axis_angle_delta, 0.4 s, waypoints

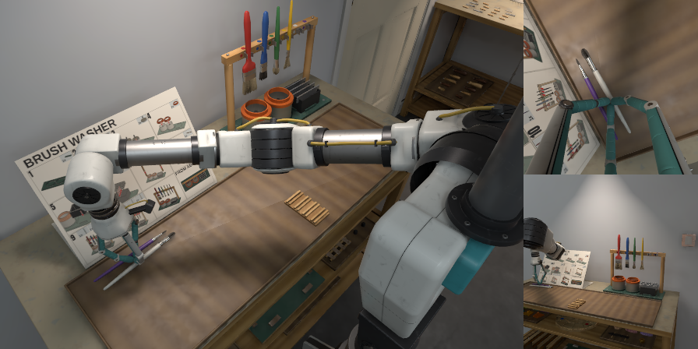R 538 239 36, 1 -8 -100, -58 81 -7, 2, tips 0 -8 199, 6 3 199, -6 3 199. Base. Camera -30 386 851, 49 -50 -72, -70 -71 2

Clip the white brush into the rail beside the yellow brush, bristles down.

position: 0.0 0.0 0.1; rotation: 0.00 0.04 1.00 2.0; gripper: 0.5; thumb: 0.0 0.0 0.1; index: 0.2 0.1 0.0; middle: -0.2 0.1 0.0
base: 0.0 0.0 0.0
